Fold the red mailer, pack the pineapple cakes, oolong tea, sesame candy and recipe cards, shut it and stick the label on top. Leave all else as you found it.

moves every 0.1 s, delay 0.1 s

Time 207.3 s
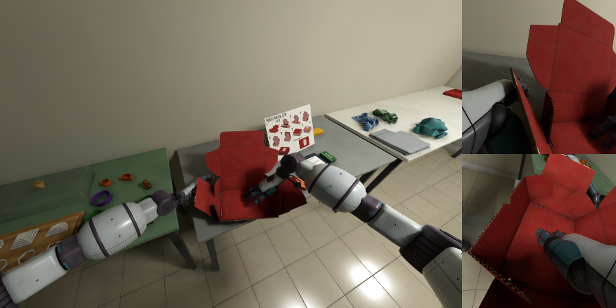C542 R552678362522597488403524511035t572628592i538677619m506690625e632612281 L476675367578563500498502400119t521545630i530340630m506339632e360618257 E500542

R500504499 L494500495499497500500
R499500499m493488512 L492500493499496500500
R498497499 L492499493499496500500
R499495500m495490510 L493500492499496499500
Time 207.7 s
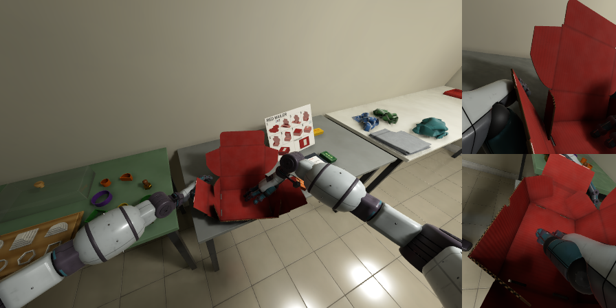C542 R551677361525596487404526511034t572628592i538677619m504688628e632612281 L474675364578563502502501400119t521545630i530340630m506339632e360619252 E500542

R499493500m497492508 L494500492499496499500e497501486
R500492500m498494506 L493499492499496499500
R500490499m499498502 L493499492499497500500
R502488500499501498500m499502499 L494500491499497500500
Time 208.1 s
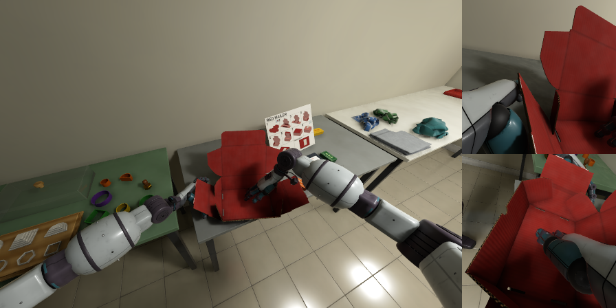C542 R551673360530594485406532511030t572628592i538677619m500679636e631610284 L471674361578562506509499400119t521545630i530340630m506339632e358620243 E500542

R503486500m505507493 L495500491499497499500
R507485500499502500500m507507493 L497501491499497499500
R511485500499503502500m506507492 L498500492499497500500
R513484501499504503500 L500501492499497500500
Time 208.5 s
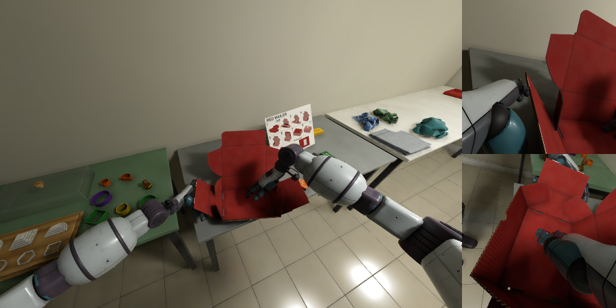C542 R553666360530594484406532513033t572628592i538677619m505686630e634607283 L469673357579561509513498401119t521545630i530340630m506339632e359623237 E500542

R514484500499504503500 L500501492499497499500
R515483501499504503500 L501501492499497499500
R515484501499503503500 L501500493
R515483502499503503500 L501500493500498500500
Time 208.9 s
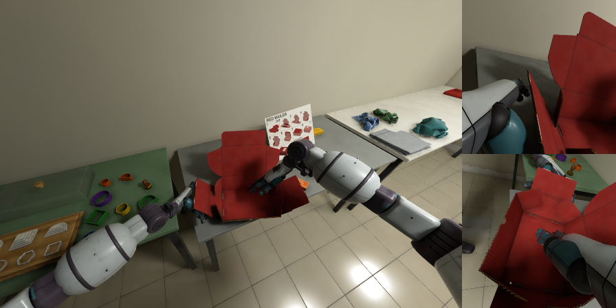C542 R557660360525595482406528517035t572628592i538677619m506690626e637605281 L469673355579561511517497401119t521545630i530340630m506339632e360625233 E500542

R515483501499504504500 L501500493500498499500
R516484501499505504500 L501501493499498499500
R517486501499505503500 L500500495499498500500
R517488502499506503500 L501501495
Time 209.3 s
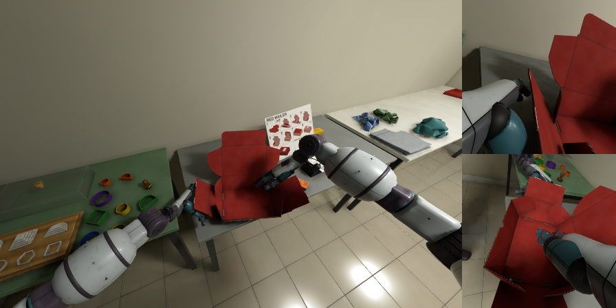C542 R564653361519596480405523522035t572628592i538677619m506690626e642601278 L469673352579560513519496402119t521545630i530340630m506339632e362627229 E500542

R518490502499507504500 L501501497500499500500
R519492501499508504500
R519493501499508504500 L501501499
R519493501499509504500
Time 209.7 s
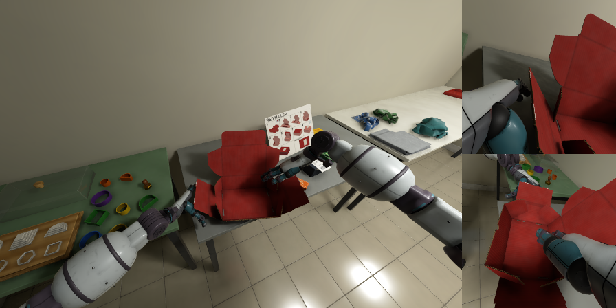C542 R570648362512597477407519531035t572628592i538677619m506690626e646598273 L469673351579560514521496402119t521545630i530340630m506339632e363628226 E500542

R518494501499509504500
R519494502500509504500
R520494502500509504500
R520495502499510504500
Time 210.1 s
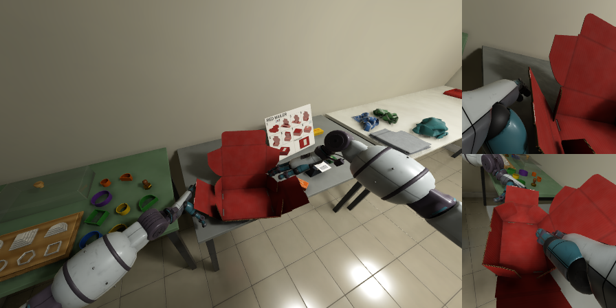C542 R578645362503597476410514542035t572628592i538677619m506690626e651596268 L470673351579560514521496402119t521545630i530340630m506339632e363628226 E500542

R518497502499510504500e511491487
R516500503499511504500
R513504504499512504500
R512506505498514505500
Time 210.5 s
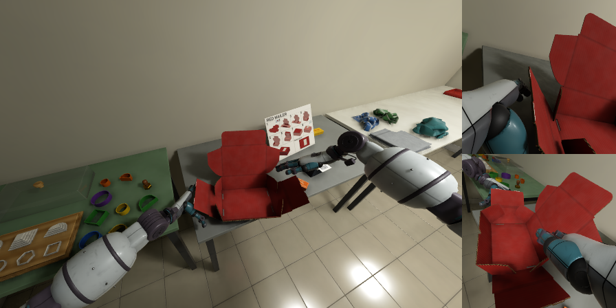C542 R585643363494597475417509555035t572628592i538677619m506690626e655592262 L470673351579560514521496402119t521545630i530340630m506339632e363628226 E500542

R511509505498515505500
R512510506498515504500
R512511506498514504500
R511510507499514504500
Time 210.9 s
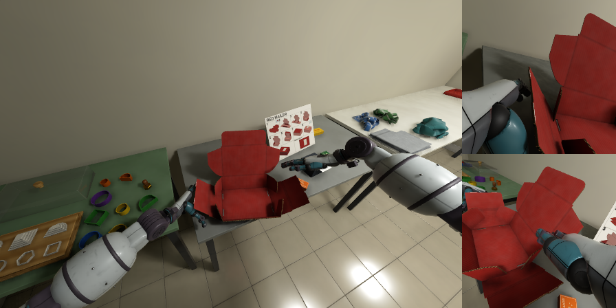C542 R589646365482595474430506571035t572628592i538677619m506690626e657592257 L470673351579560514521496402119t521545630i530340630m506339632e363628226 E500542

R510509506499514504500
R507506504
R503503501500503501500
hold
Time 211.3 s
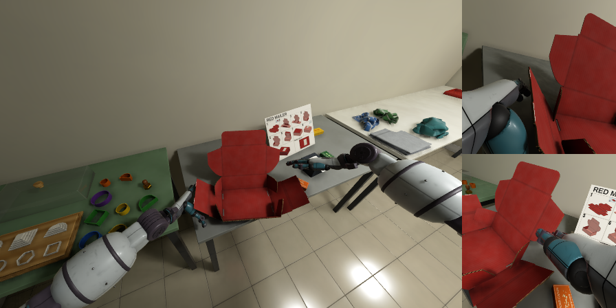C542 R593650368473593476443504582035t572628592i538677619m506690626e658592253 L469673351579560514521496402119t521545630i530340630m506339632e363628226 E500542

R499500500
hold
hold
L500499499
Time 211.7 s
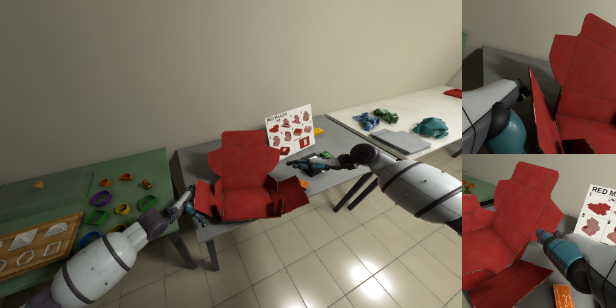C542 R593650368473593476443504582035t572628592i538677619m506690626e658592253 L470673351579560514521496402119t521545630i530340630m506339632e363628226 E500542

L500499498
hold
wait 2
Rt504499500i499500501
Rt527477509i497496504m500497502
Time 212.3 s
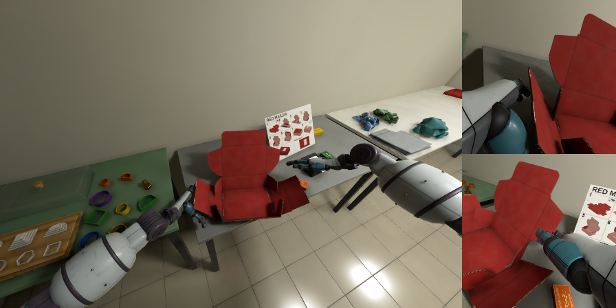C542 R593650368473593477443504582035t572628592i538677619m506690626e658592253 L470672350579560514521496402119t521545630i530340630m506339632e363628226 E500542

Rt536438529i495490508m500488506
Rt515398545i494486509m500479506
Rt464376541i495491506m500481502
Rt418387516i497492504m500484499
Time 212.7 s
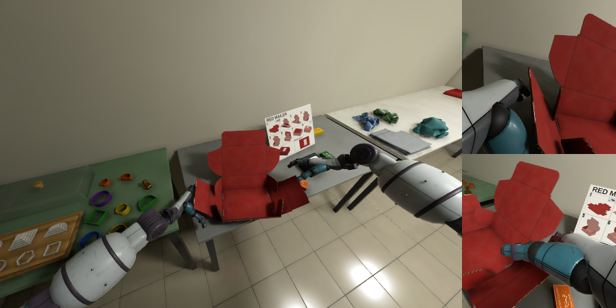C542 R593650368473593477443504582096t605553629i532665628m506672633e658592253 L470672350579560514521496402119t521545630i530340630m506339632e363628226 E500542

Rt425426494
Rt457465487
Rt486486490
Rt497495494
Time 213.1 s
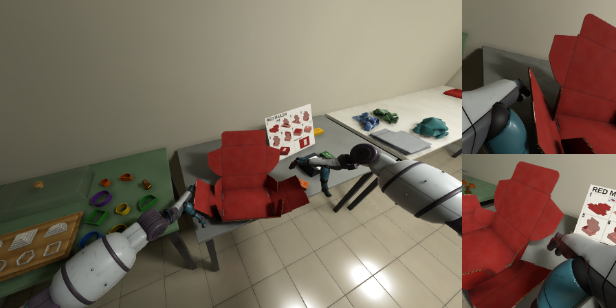C542 R593650368473593477443504582119t524459636i530659631m506661632e658592253 L470672350579560514521496402119t521545630i530340630m506339632e363628226 E500542

Rt496498496
Rt505505507
Rt506515514
Rt506519515
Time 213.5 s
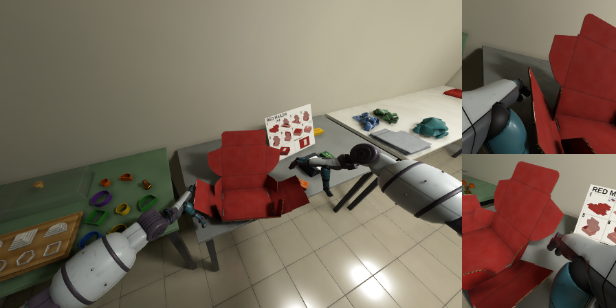C542 R593650368473593476443504582119t524459635i530659631m506661632e658592253 L470672350579560514521496402119t521545630i530340630m506339632e363628226 E500542

Rt497516511
Rt493518509
Rt491517506
Rt495519505
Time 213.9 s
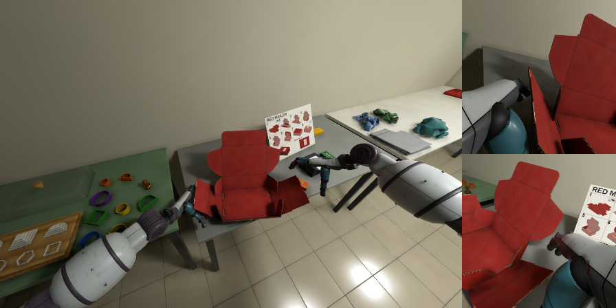C542 R593650368473593477443504582119t522481650i530659631m506661632e658592253 L470672350579560514521496402119t521545630i530340630m506339632e363628226 E500542

Rt498514503
Rt500506501
Rt500499500
Rt501497500
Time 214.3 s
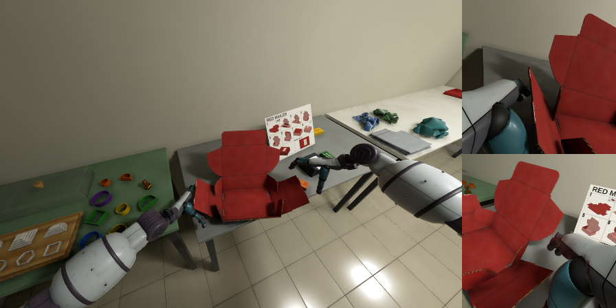C542 R593650368473593476443504582119t518496654i530659631m506661632e658592253 L470672350579560514521496402119t521545630i530340630m506339632e363628226 E500542

Rt500498499
Rt500500499
Rt499502500
Rt499501500
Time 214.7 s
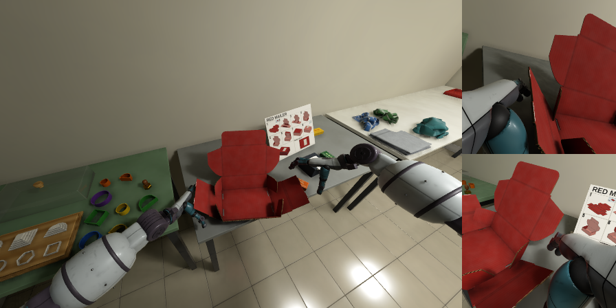C542 R593650368473593476443504582119t519494653i530659631m506661632e658592253 L470672350579560514521496402119t521545630i530340630m506339632e363628226 E500542

Rt502500500
R501500500t501499500
hold
Rt501499500
Rt499500500
R500500501499501500500
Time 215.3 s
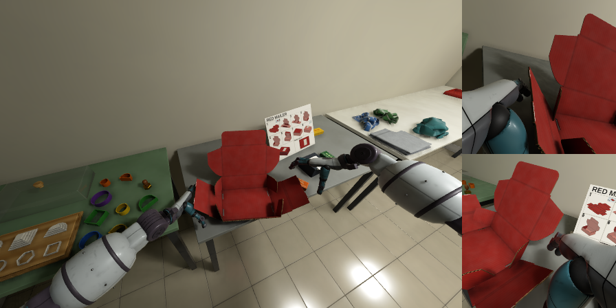C542 R593650368473593476443504582119t520494653i530659631m506661632e658592253 L470673350579560514521496402119t521545630i530340630m506339632e363628226 E500542

R501504506496503504500 L501500499
R503509513492506509500
R504512517490507511500 L502501499
R506512519490508511500
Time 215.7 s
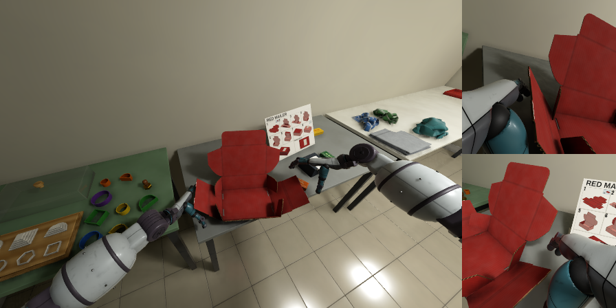C542 R594652371464589471447506585119t518494653i530659631m506661632e656595256 L470673350579560514521496402119t521545630i530340630m506339632e363628226 E500542

R506513518490508511500 L501500500
R505513517490508511500 L501500499500499500500
R504512516490508511500
R504512515490508511500 L501500499
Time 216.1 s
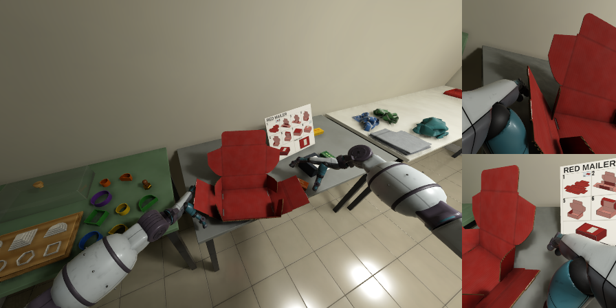C542 R595656378447577464455511589119t518494653i530659631m506661632e649602262 L471673349578560514521495402119t521545630i530340630m506339632e364629225 E500542

R503513513491507510500
R500513511492505509500 L501500500
R496513507493503508500 L501500499
R493511504495502507500
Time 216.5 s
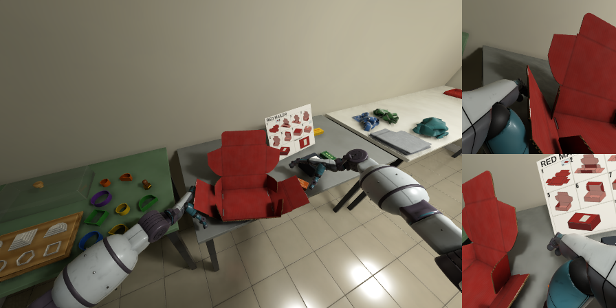C542 R595661383432561460461517591119t518494653i530659631m506661632e641608270 L471673349578560515522496402119t521545630i530340630m506339632e365630224 E500542

R489512500496501506500
R487513498497499505500 L500500499
R485513496497498505500e491506505 L501500499
R485511496498498505500 L502500499
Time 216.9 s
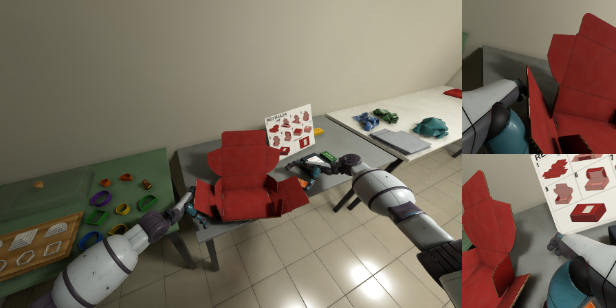C542 R590666383428554457460518590119t518494653i530659631m506661632e637612272 L471673349578560515522496402119t521545630i530340630m506339632e365630224 E500542

R485510495498498504500 L503499499
R485510494498498503500 L503500499499499499500
R484507495498498503500 L505499500
R483504495499498503500 L507499500
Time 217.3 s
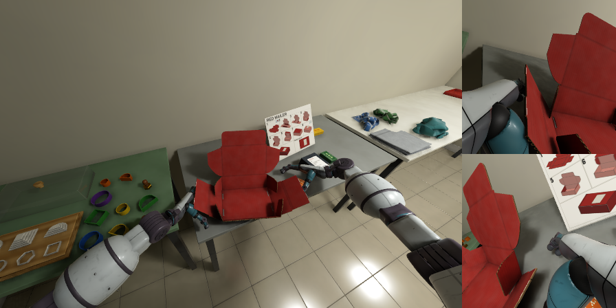C542 R584669380426549454456518588119t518494653i530659631m506661632e634615274 L472673349579560515522495403119t521545630i530340630m506339632e366631224 E500542

R484503495499498502500 L508500500
R485501496499499502500 L508500500
R484501496499499502500 L509500500
R483502496499498501500 L510500499
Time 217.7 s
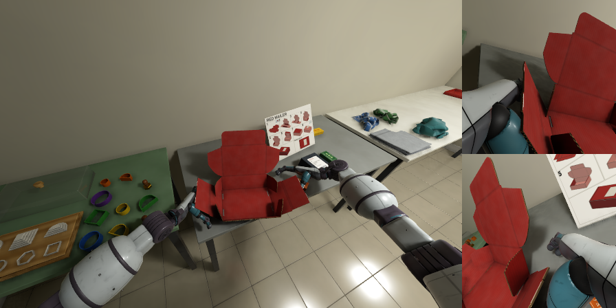C542 R577670379426546451454518587119t518494653i530659631m506661632e632617273 L475672349579560515522495403119t521545630i530340630m506339632e368633224 E500542

R483501496499498501500 L510500500501500499500
R484501497 L510500500
R485502496500499501500 L509500500
R485501496500498501500 L510499500
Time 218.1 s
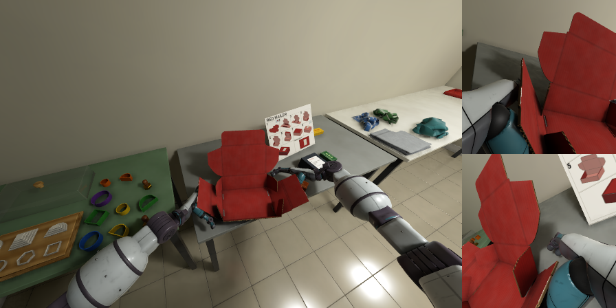C542 R571671377426544449452518586119t518494653i530659631m506661632e630619273 L479672349579559515522495403119t521545630i530340630m506339632e372636224 E500542

R486500496 L509499501
R486500497499499501500 L508500501
R487500497 L507500501
R487500496t500498499 L508500501
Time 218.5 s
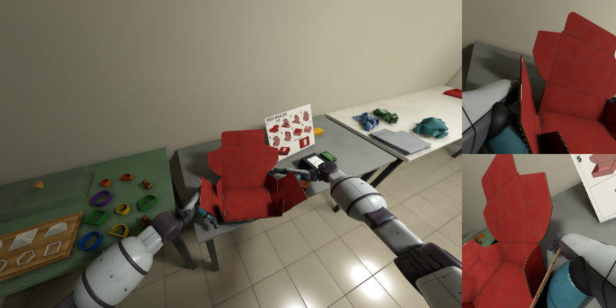C542 R565671375427543447450518585119t518494653i530659631m506661632e629621273 L483672349579559515522495403119t521545630i530340630m506339632e375638224 E500542

R488500496500500501500t502496499 L508500501
R488500496e500501498 L508501500
R488500496t501497499 L508501500
R488499496t502499500 L508500501
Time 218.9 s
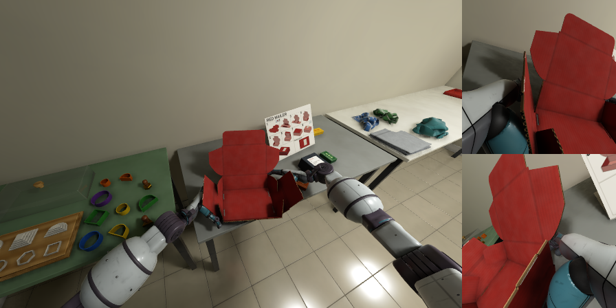C542 R560671374427542447449518584119t519490652i530659631m506661632e628622272 L486672349579559515523495403119t521545630i530340630m506339632e378641224 E500542

R487501496499500501500t502500500 L507500501
R487500497t501501500 L507499501i501501501
R491500498500499500500t501502500 L505499501
Rt499502500
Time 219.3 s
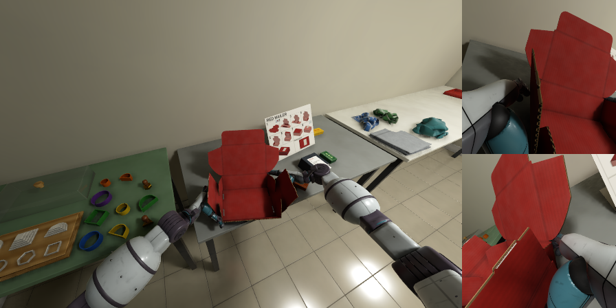C542 R555671372427541446449518584119t520489651i530660631m506661632e628623271 L489672350579559516523495403119t520545630i530340630m506339632e381643225 E500542

Rt497502500 L502500500t501499500i501501501
Rt495502500
L501500500t502499500
R500501500 L500500502
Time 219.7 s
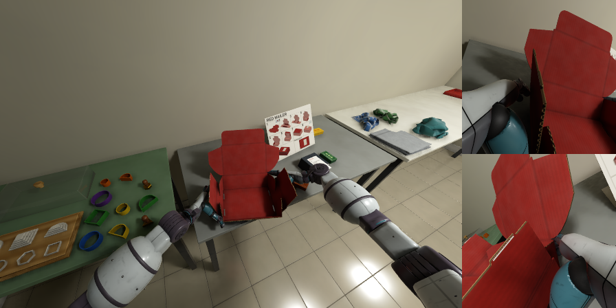C542 R554671372427541446449518584119t515490651i530660631m506661632e627623271 L489672350579559516523495403119t521544630i530340630m506339632e381643225 E500542

R501503500 L500500504
L500501506t502501499i501501501
R500503499501501500500 L501501506
R500502499 L500501506
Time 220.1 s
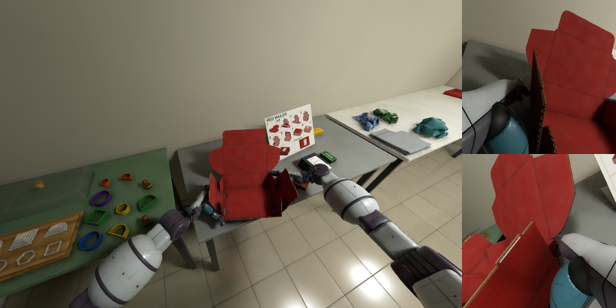C542 R555672372427541446449518584119t514490651i530660631m506661632e627623271 L489672352579559515522495403119t521544630i530341631m506339632e381643226 E500542

R500503499 L500501505t501501499
L500501506500500500500
R499502499 L500501507i500499500
R499502499500501500500 L500500507i499499499
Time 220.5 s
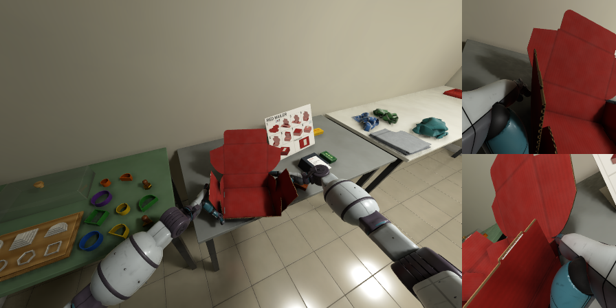C542 R555673372426542447449518584119t514490651i530660630m506661632e627624271 L489673354580559515522495403119t522545629i531341631m506339632e381643229 E500542

L500500507500500500500
L501501507
R499500498 L501501507
R499501498500500500500 L501501506
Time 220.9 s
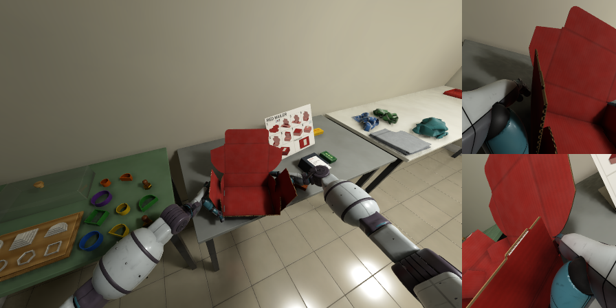C542 R555673372425542448450517585119t514491651i530660630m506661632e627624270 L489673357580558514521495402119t521545629i530340630m506339632e381642232 E500542

L501501506t501499501
L501501507
R499501499500500500500 L501500507
L501500507
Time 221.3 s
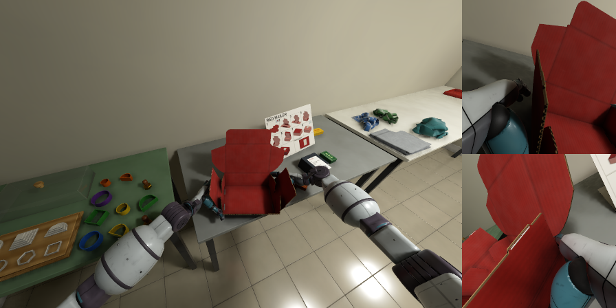C542 R555673372425541448451517585119t514491651i530660630m506661632e628624270 L489673359580558514521495402119t521545629i530340630m506339632e381642234 E500542

L501501507
R499500499500500500500 L501501507
Rt514499501 L501501506e501500507
R499500499 L501501506500500500500t502498501
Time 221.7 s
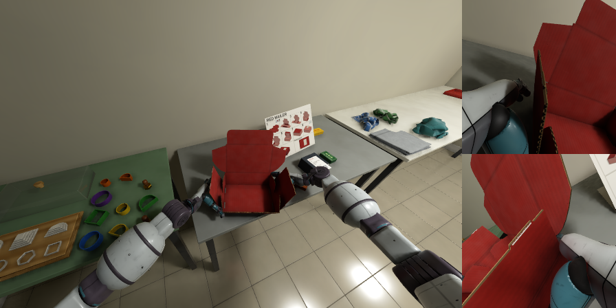C542 R555673372425541449451517586119t514491651i530660630m506661632e628624269 L489673361580558514521495402119t521545629i530340630m506339632e381642236 E500542

R499500499501500500500t513499501 L501501507
Rt511501501i501499501 L501501507
R499500499500501500500t510501501 L501501507
Rt509502501i502499501 L501501507
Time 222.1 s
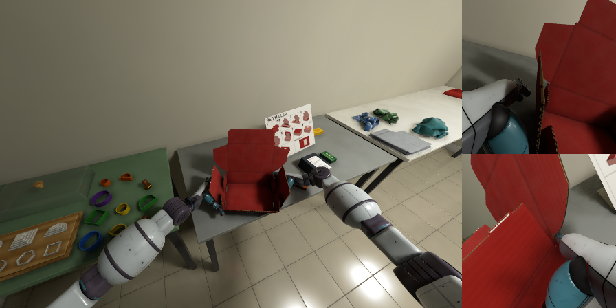C542 R555673372424542449451516586119t528489652i530660630m506661632e628624268 L489673364580558513520495402119t521545630i530340630m506339632e380640240 E500542

R499500499 L501501507t502499501
R499500499 L501501506500499501500
hold
hold
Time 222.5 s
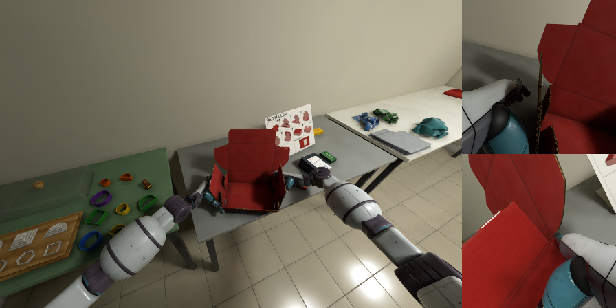C542 R555673372424541450452516586119t534490653i532659631m506661632e628624268 L489673366580558513520495402119t521545630i530340630m506339632e380640242 E500542

hold
hold
R497500499 L502501502500500500500
R497501499 L503500504
L503500506500500501500
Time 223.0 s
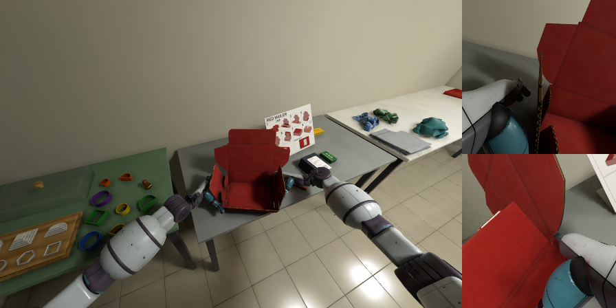C542 R555673372424541450452516586119t534490653i532659631m506661632e628624268 L489673367580558512519495402119t521545630i530340630m506339632e380640243 E500542

R497501500500499499500 L504500505500501501500
L504500504500501500500
R497501500 L503500504500501500500
R497501499500499500500 L503501504t502498501
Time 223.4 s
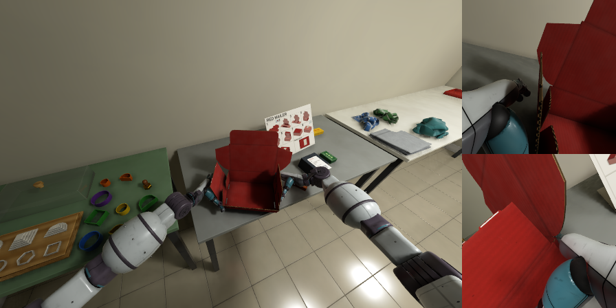C542 R555673372425542449451516586119t534490653i532659631m506661632e628624268 L490673368581558510516495401119t521545630i530340630m506339632e379638247 E500542

L503500504500500500500
R497500500 L504500504500501500500t503498502
L503500505
R497501500 L503500505500500501500
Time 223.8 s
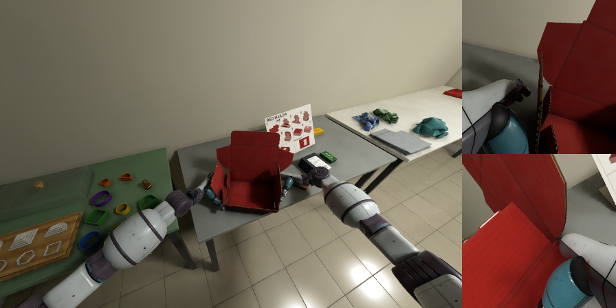C542 R554673372425541449450516585119t534489652i532659631m506661632e627625269 L491673370581558508513496401119t521545630i530340630m506339632e378637250 E500542

Rt490504501 L504501504499500500500
R497501500500499499500t487504501 L504501504499501500500
L504501504
hold
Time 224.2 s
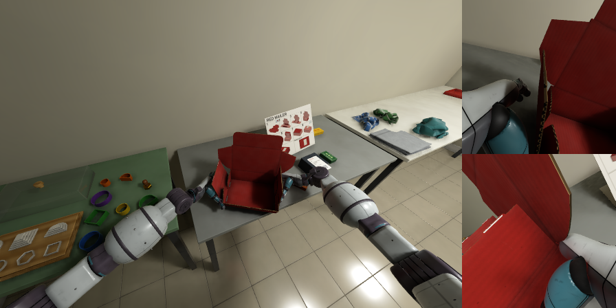C542 R554674372425541448450516585119t524490653i532659631m506661632e627625270 L491673371581558506511495401119t521544630i530340630m506339632e378636253 E500542

Rt503500500i499500500 L502500500
Rt508499500i498500500 Lt503498501
hold
Rt502501500 L502500501t503499500
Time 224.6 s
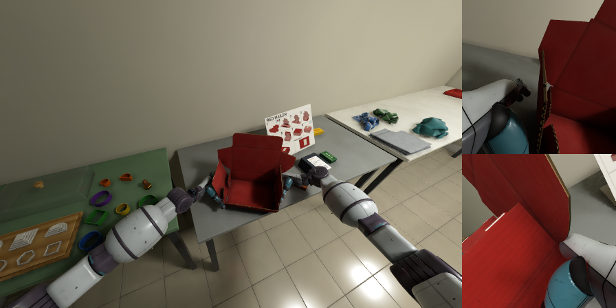C542 R554674372425541448450517585119t526488652i530659631m506661632e627625270 L492673372581558506511495401119t522544630i530340630m506339632e378635253 E500542

Rt499503501 L503500503500501501500t503499500
Rt497503501i501500500 L504500505500502501500
Rt499503501 L504499507500502500500t503500500
Rt501502501 L504500506500502500500
